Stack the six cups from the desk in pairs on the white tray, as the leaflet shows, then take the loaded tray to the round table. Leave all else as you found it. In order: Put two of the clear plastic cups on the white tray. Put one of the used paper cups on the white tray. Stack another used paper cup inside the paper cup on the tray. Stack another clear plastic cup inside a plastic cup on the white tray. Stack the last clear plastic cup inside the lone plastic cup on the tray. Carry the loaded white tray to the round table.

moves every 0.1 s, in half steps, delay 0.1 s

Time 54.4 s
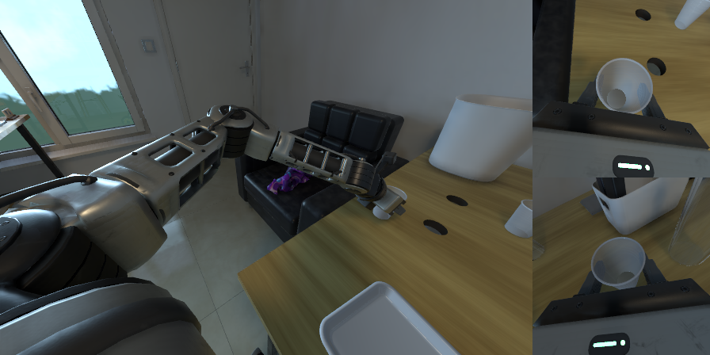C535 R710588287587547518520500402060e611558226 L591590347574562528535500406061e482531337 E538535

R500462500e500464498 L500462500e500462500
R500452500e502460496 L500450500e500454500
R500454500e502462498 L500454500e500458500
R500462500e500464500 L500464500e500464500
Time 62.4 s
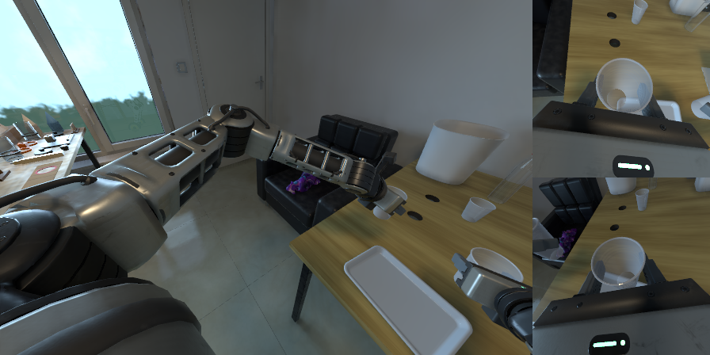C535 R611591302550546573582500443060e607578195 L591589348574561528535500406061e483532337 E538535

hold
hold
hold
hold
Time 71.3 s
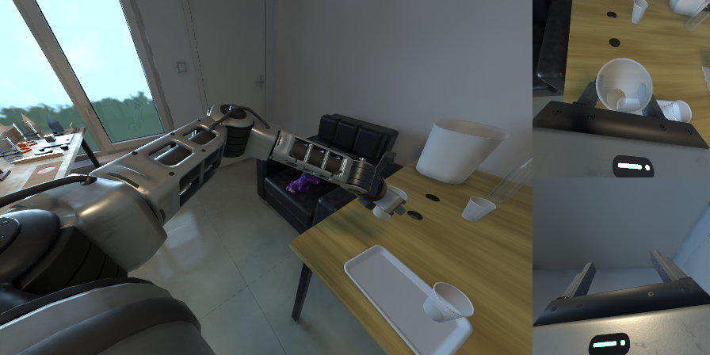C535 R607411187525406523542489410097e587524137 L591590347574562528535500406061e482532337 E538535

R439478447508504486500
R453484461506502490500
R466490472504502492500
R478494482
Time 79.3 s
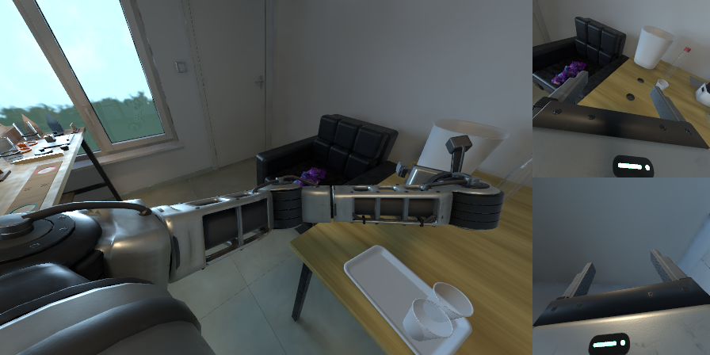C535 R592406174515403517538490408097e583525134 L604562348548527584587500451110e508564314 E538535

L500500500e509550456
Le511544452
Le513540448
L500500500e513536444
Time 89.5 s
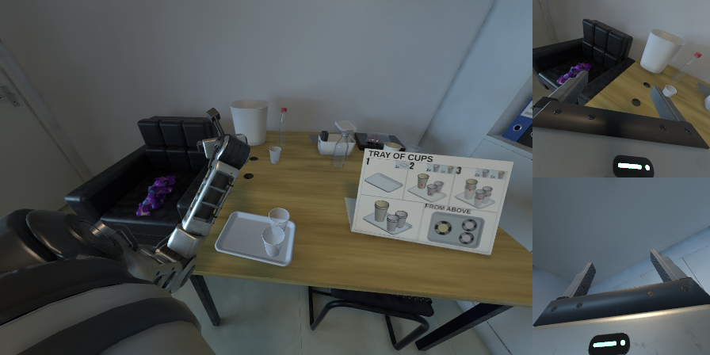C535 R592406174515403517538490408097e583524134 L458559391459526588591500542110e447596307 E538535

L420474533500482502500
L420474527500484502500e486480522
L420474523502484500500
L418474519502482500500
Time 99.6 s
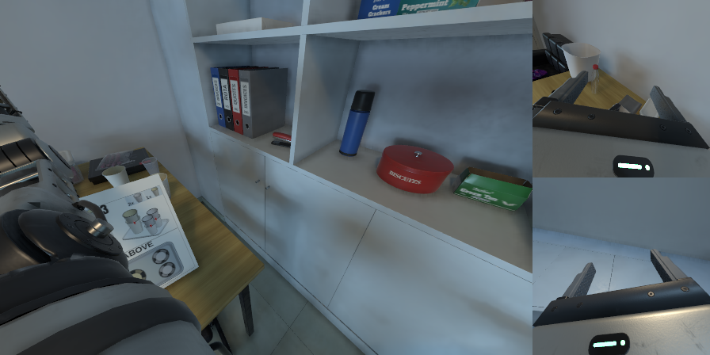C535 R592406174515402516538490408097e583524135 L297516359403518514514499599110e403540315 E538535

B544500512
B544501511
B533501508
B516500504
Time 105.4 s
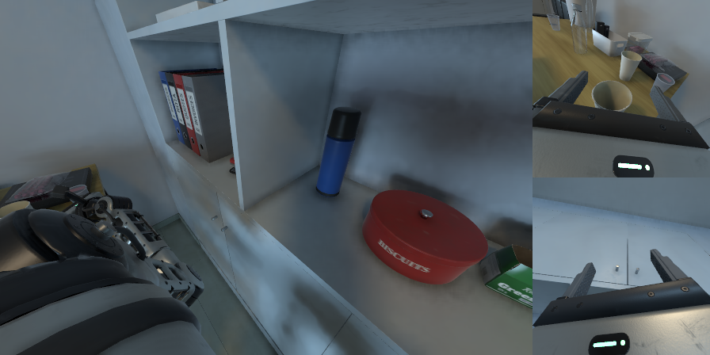C535 R592406174515403517538490408097e583524134 L345597342402520507508500600110e453603295 E538535

L484526494
L480534494
L478540494
L480542496
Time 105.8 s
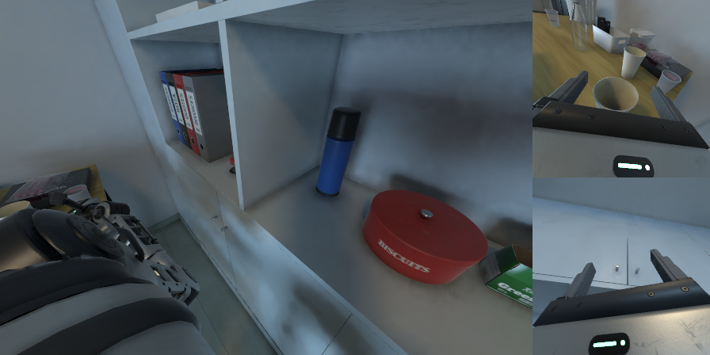C535 R592406174515403517538490408097e583524134 L341604341403521507507500600110e450603294 E538535

L484544498e490500498
L486538500
L490532502
L494524500
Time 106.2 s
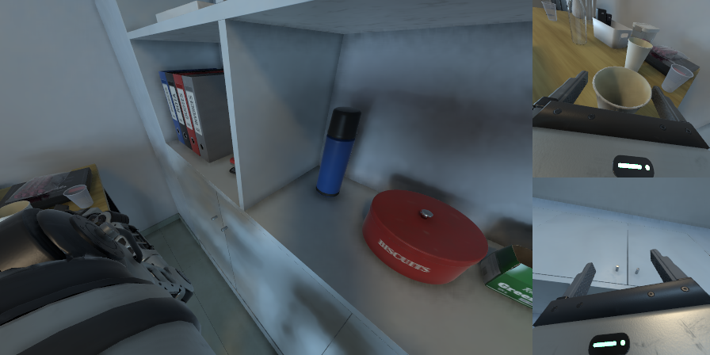C535 R592406174515403517538490408097e583524134 L337612341403521507507500600110e448603293 E538535

L496516500
L498508502
hold
hold
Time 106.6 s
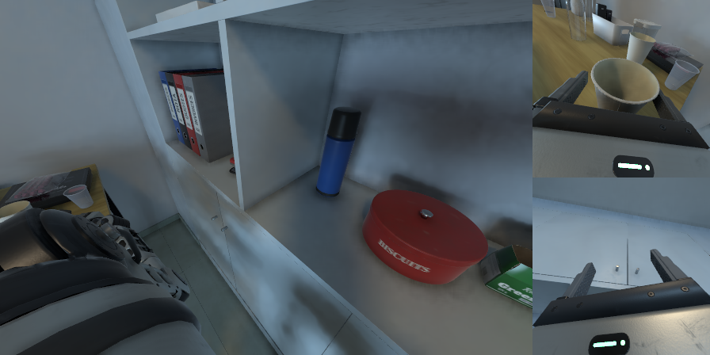C535 R592406174515403517538490408097e583524134 L336615341403521507508500600110e447603293 E538535

L500500500500500500497
hold
L500500500500500500497
hold
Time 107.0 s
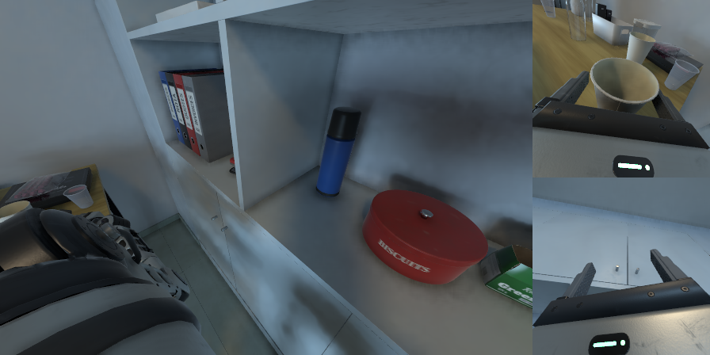C535 R592406174515403517538490408097e583524134 L336615341403521507507500600104e447603293 E538535

L500500500500500500497
hold
L500500500500500500497
hold
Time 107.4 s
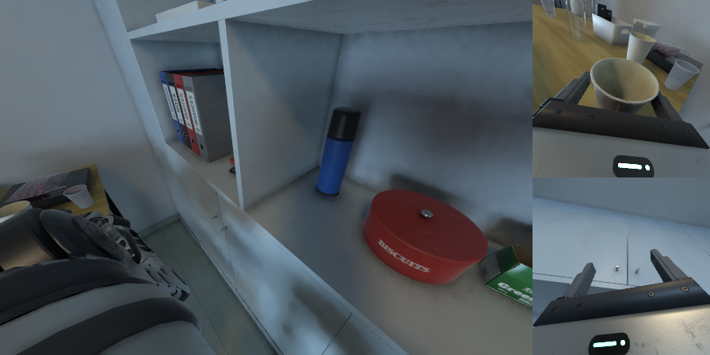C535 R592406174515403517538490408097e583524134 L336615341403521507507500600098e447603293 E538535

L500500500500500500497
hold
L500500500500500500497
hold
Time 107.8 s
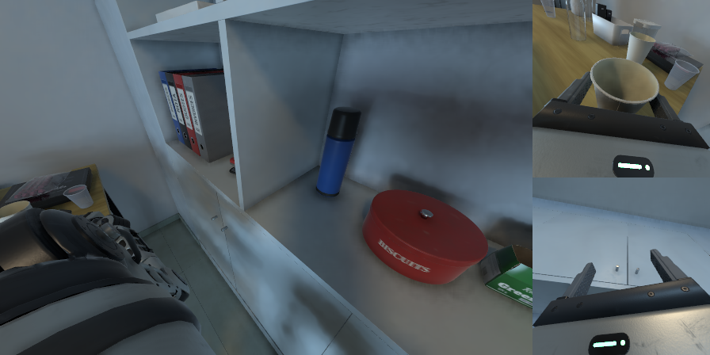C535 R592406174515403517538490408097e583524134 L336615341403521507507500600092e447603293 E538535

L500500500500500500497
hold
L500500500500500500497
hold
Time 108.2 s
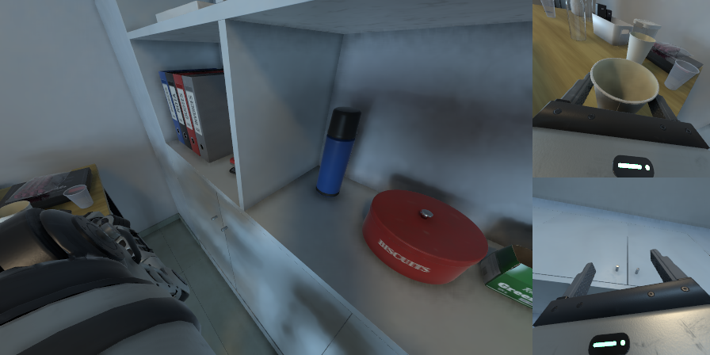C535 R592406174515403517538490408097e583524134 L336615341403521507507500600086e447603293 E538535

L500500500500500500497
hold
L500500500500500500497
hold
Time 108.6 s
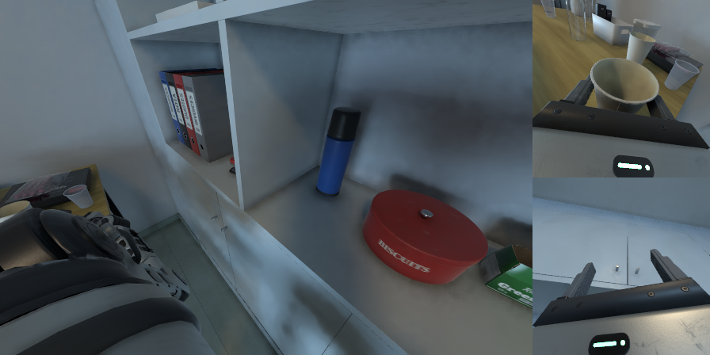C535 R592406174515403517538490408097e583524134 L336615341403521507507500600080e447603293 E538535

L500500500500500500497
hold
L500500500500500500497
hold
hold
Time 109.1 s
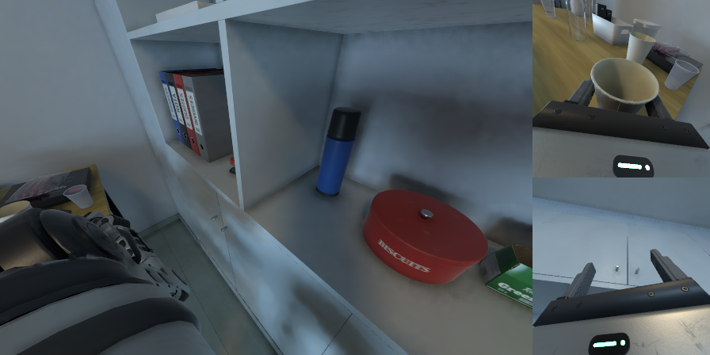C535 R592406174515403517538490408097e583524134 L336615341403521507507500600075e447603293 E538535

hold
L500488500500500500497
L500472500500500500496
L502454498
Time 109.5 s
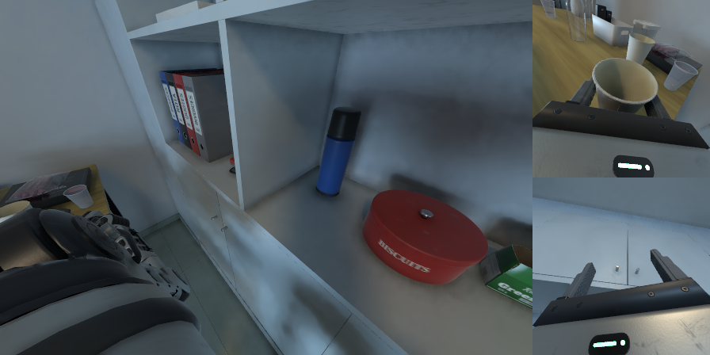C535 R592406174515403517538490408097e583524134 L336612341403521507508500600072e447603293 E538535

L500440498
L500428500
L498418502500500500497e496490522
L496414502500500500496
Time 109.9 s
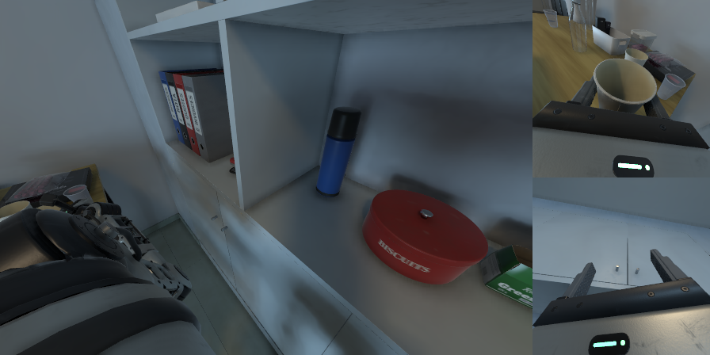C535 R592406174515403517538490408097e583524134 L336597341403521507508500600070e447602296 E538535

L494414504500502500500
L490418506
L484418508
L480416510500502500500
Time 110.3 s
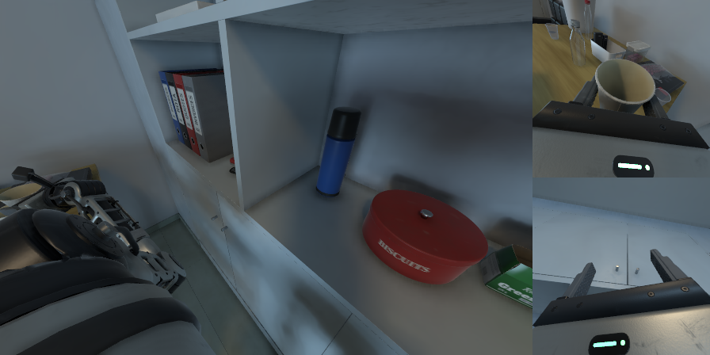C535 R592406174515403517538490408097e583524134 L334578342403521508509500600068e441598301 E538535

L478416510500502500497e462468531
L474418512500502500496
L470420516500502500509
L466420518500502500497e440454519
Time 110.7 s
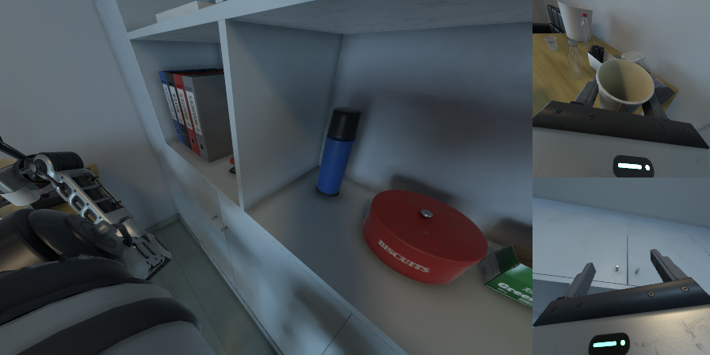C535 R592406174515403517538490408097e583524134 L328560345403521510510500599066e431590308 E538535

L462420517e432450511
L458420519500502502500
L454424521500502502496
L448426523500502500509
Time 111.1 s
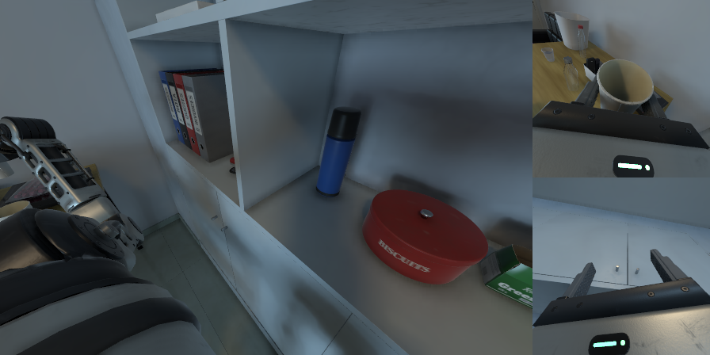C535 R592406174515403517538490408097e583524134 L319542349403521511511500599063e418577312 E538535

L444426527500502500497
L442426527
L442428525502504500500
L448436523502504500509
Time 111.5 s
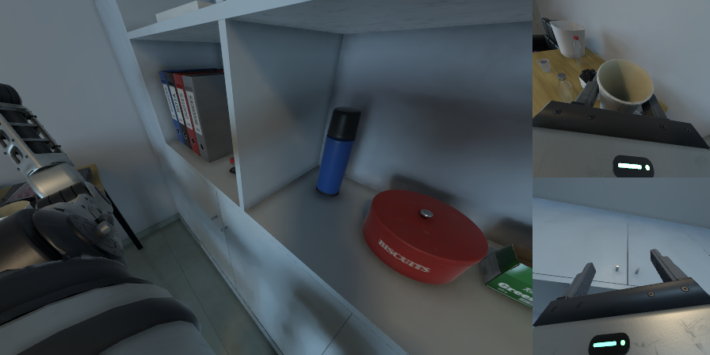C535 R592406174515403517538490408097e583524134 L306526355403521512512500599064e407557315 E538535

L454446519
L464460515
L476474512
L488488506
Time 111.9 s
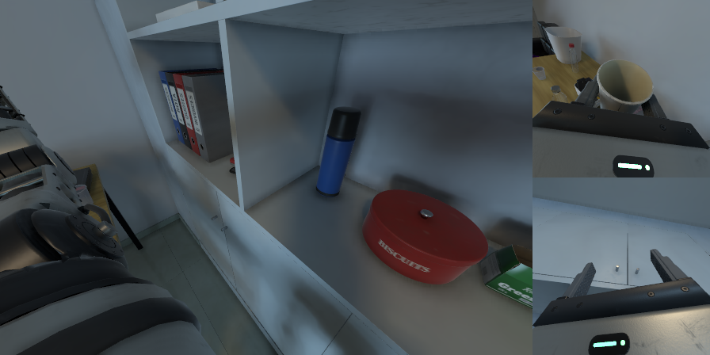C535 R592406174515403517538490408097e583524134 L298517358403521513513500599064e401540314 E538535

hold
hold
hold
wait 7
L500500500500500500514
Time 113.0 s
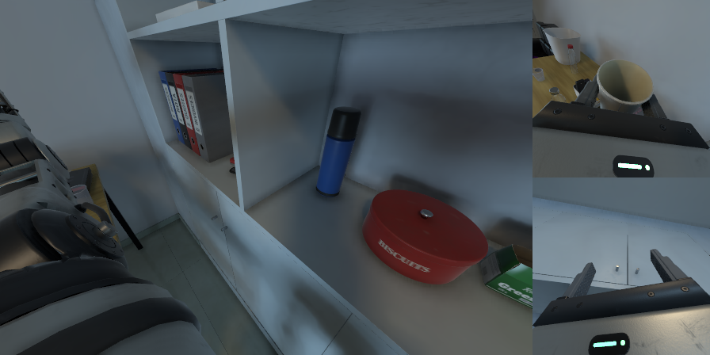C535 R592406174515403517538490408097e583524134 L297516359403521513513500599064e401539313 E538535

L500500500500500500505
L500500500500500500497
hold
L500500500500500500497
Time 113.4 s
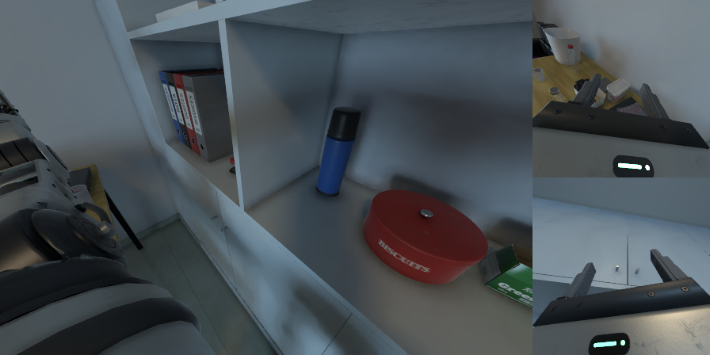C535 R592406174515403517538490408097e583524134 L297516359403521513513500599075e401539313 E538535

hold
L500500500500500500497
hold
hold
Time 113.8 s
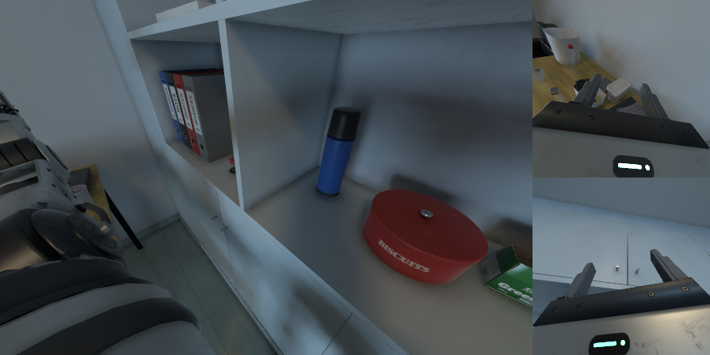C535 R592406174515403517538490408097e583524134 L297516359403521513513500599068e401539313 E538535

hold
hold
hold
L500500500500500500504
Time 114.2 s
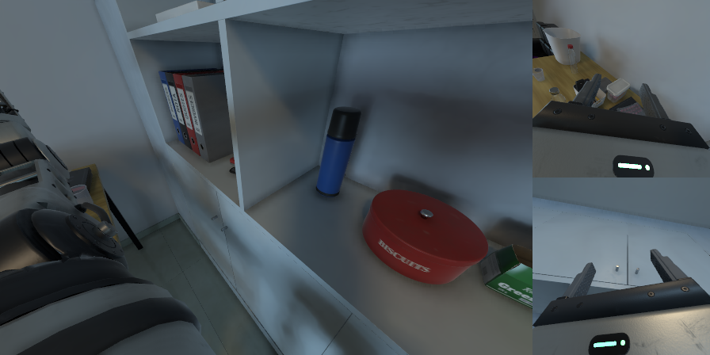C535 R592406174515403517538490408097e583524134 L297516359403521513513500599068e401539313 E538535

L500500500500500500540
L508506500500500500538
L518514498
L530528496498500498500
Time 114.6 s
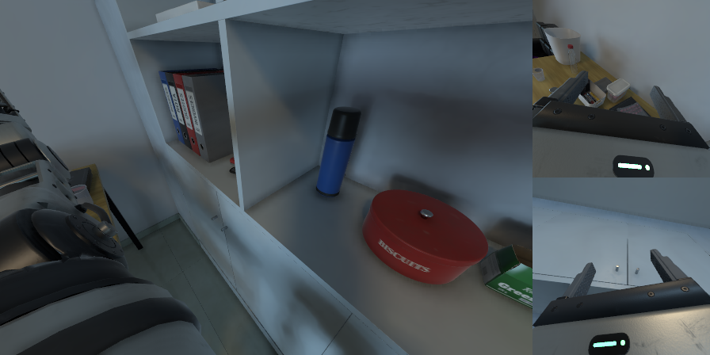C535 R592406174515403517538490408097e583524134 L299517359403521513513500599110e402543314 E538535

L542536497
L552548495500498498500
L558558493500496496500
L560564493
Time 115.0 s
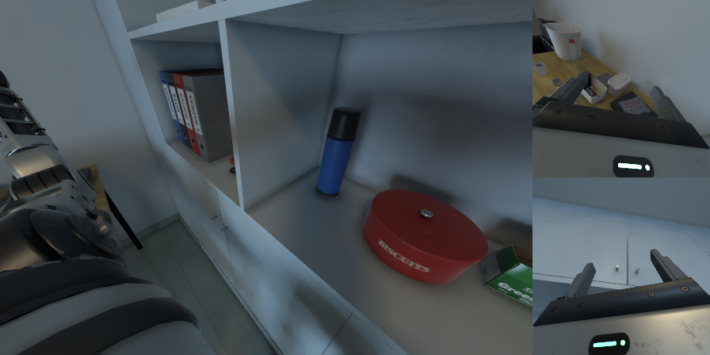C535 R592406174515403517538490408097e583524134 L309526357403523512513500599110e408559315 E538535

L560564495500498496500
L558566495500498496500
L556568495498498496500
L554568495498496496500
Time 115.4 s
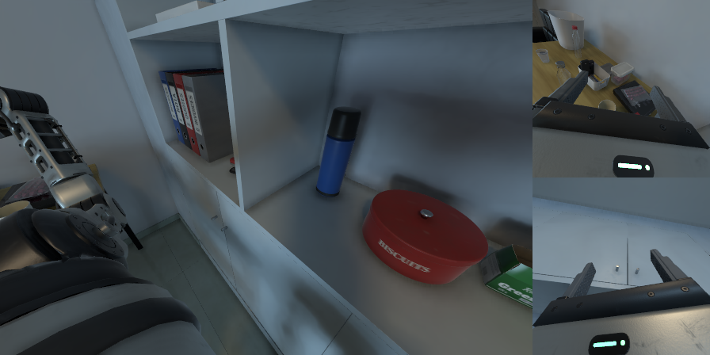C535 R592406174515403517538490408097e583524134 L322540356404525511512500599110e417575313 E538535

L550566495
L546570497500498496500
L540574497500498496500
L536574496500498496500
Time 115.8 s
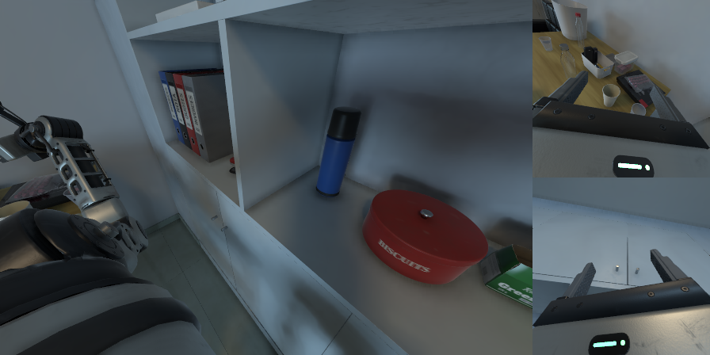C535 R592406174515403517538490408097e583524134 L333556355404528510510500600110e426586309 E538535

L532574494498498496500
L530572494
L528570494500498498500
L524570496500496496500
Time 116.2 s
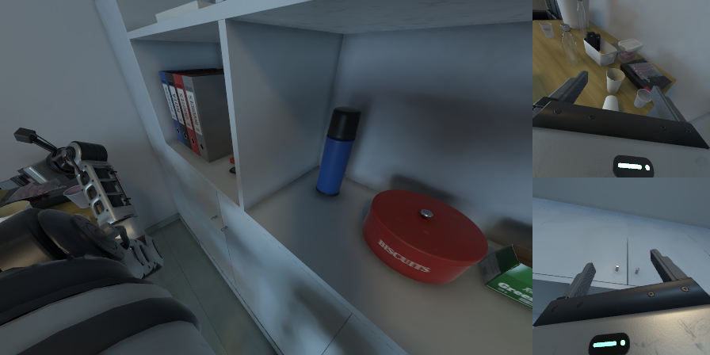C535 R592406174515403517538490408097e583524134 L340572354405530508509500600110e434595303 E538535

L520572498
L514574500500498496500
L510574498500498496500
L506574498500498496500e520512486
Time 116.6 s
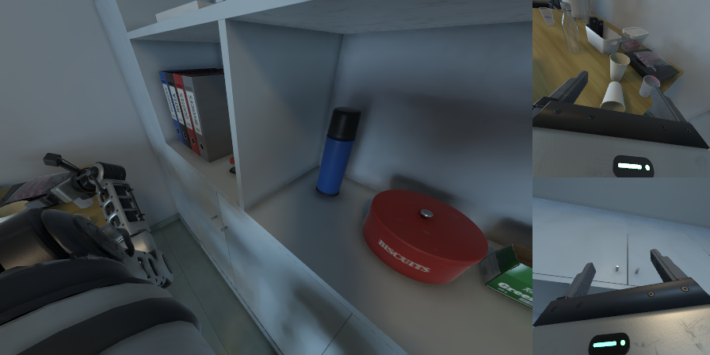C535 R592406174515403517538490408097e583524134 L344588353406533506507500600110e439599298 E538535

L504576500
L502578502
L502578500
L502572498
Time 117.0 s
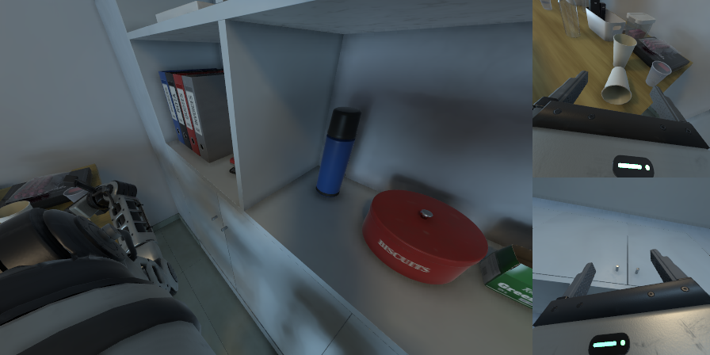C535 R592406174515403517538490408097e583524134 L345605353406534506506500600110e441601295 E538535

L500562500
L498546502
L498532500
L500518500
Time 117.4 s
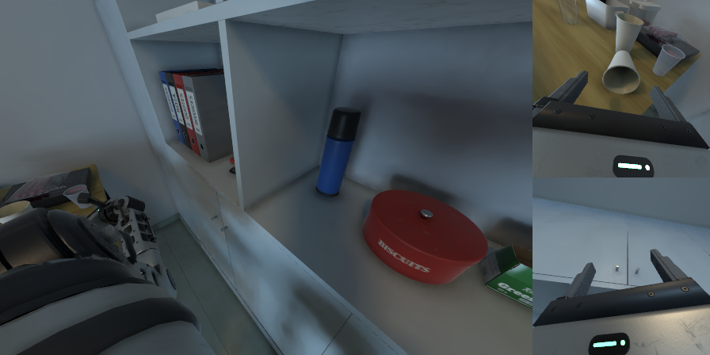C535 R592406174515403517538490408097e583524134 L345618353406534506506500600110e441602293 E538535

hold
L500502500
hold
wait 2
L496502500
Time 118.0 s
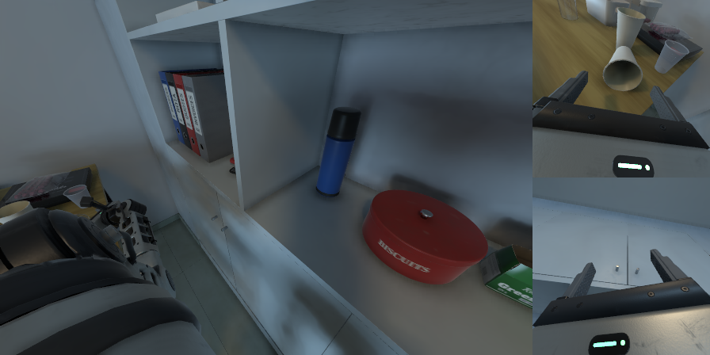C535 R592406174515403517538490408097e583524134 L345619353406534506506500600110e440602293 E538535

L490504502498500498500
L482506504
L476510504500500498500
L470516502
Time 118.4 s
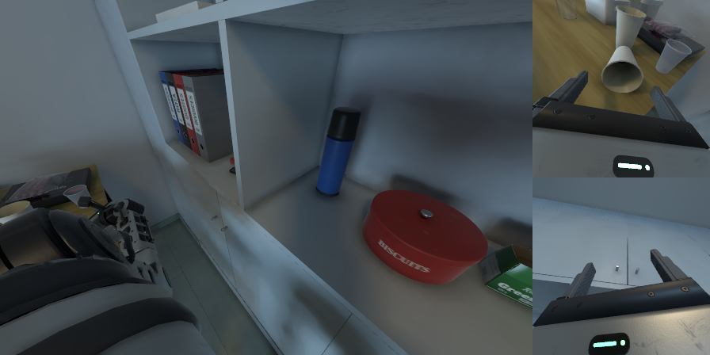C535 R592406174515403517538490408097e583524134 L341621354407535505506501600110e437600294 E538535

L466516502500500498500
L464516504
L464516504500500498500
L468514504500500496500
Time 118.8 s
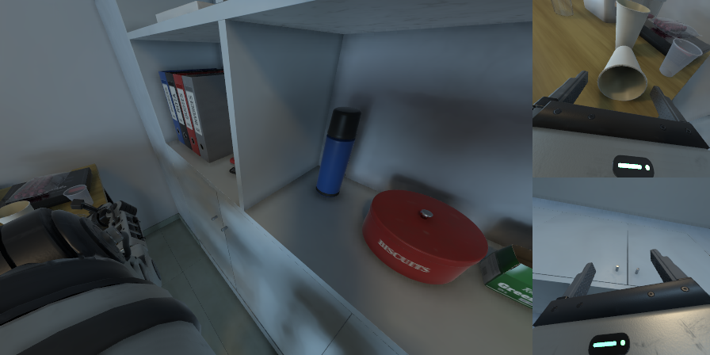C535 R592406174515403517538490408097e583524134 L333625354407536505506501600110e431596297 E538535

L474512504
L482508504
L488506502
L494502502
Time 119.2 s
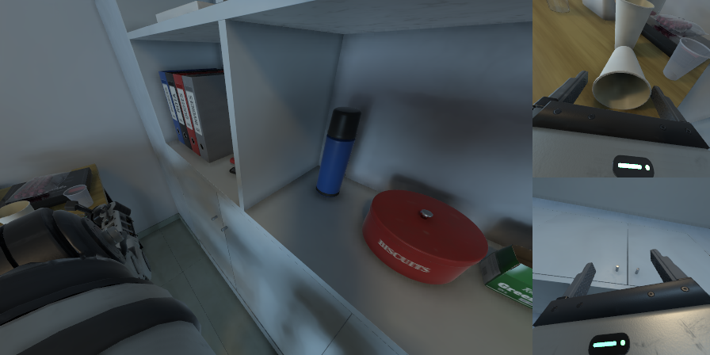C535 R592406174515403517538490408097e583524134 L328627355407537505506501600110e427593299 E538535

hold
L500500500
L500502500500500498497
hold
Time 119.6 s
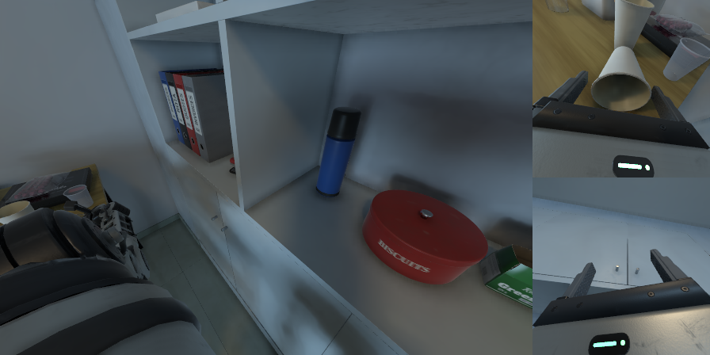C535 R592406174515403517538490408097e583524134 L328627355408538505506500600110e426593299 E538535

hold
L500500500500500500497
hold
L500498500500500502497
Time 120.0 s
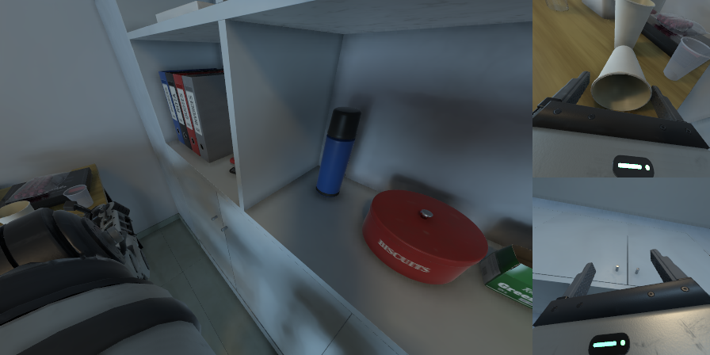C535 R592406174515403517538490408097e583524134 L328627355408538505506500600104e426593299 E538535

hold
L500500500500500500497
hold
L500500500500500500497
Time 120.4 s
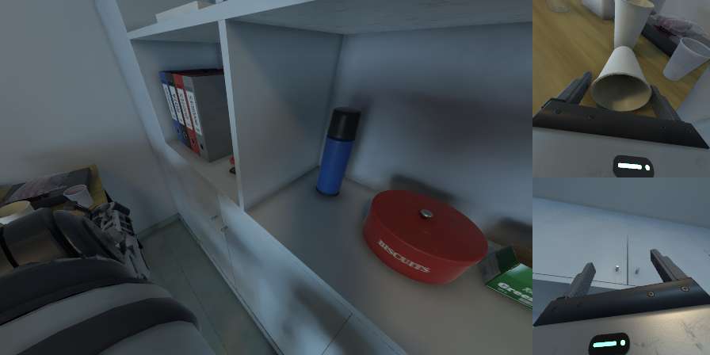C535 R592406174515403517538490408097e583524134 L328627355407538505506500600098e426593299 E538535

hold
L500500500500500500497
hold
L500502500500500500497
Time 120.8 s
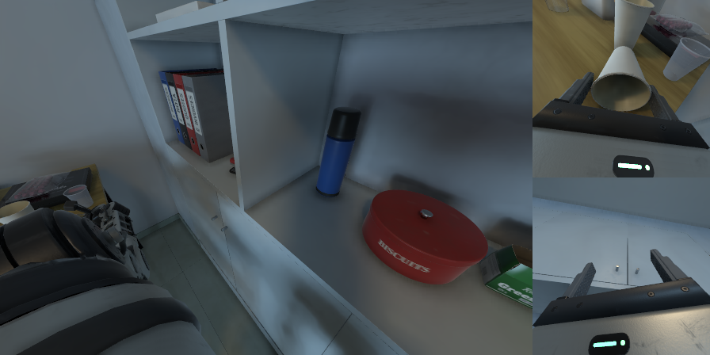C535 R592406174515403517538490408097e583524134 L328627355407537505506500600092e426593299 E538535

hold
L500500500500500500497
hold
L500500500500498500497
